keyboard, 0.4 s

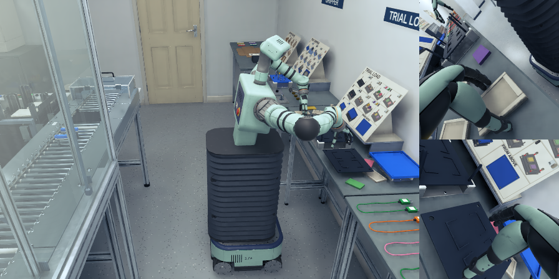R 605 763 1356, -1 100 0, 91 1 41, 81, tips 13 -10 103, 18 89 104, 3 90 105. L 593 864 1989, -1 100 -2, -5 2 100, 67, tips 13 1 105, 18 -79 105, 3 -79 105. Base. Camera 877, -1 47 88, 100 3 0

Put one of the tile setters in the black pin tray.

L> x10 thumb 0 -4 0 index 0 6 0 middle 0 5 0
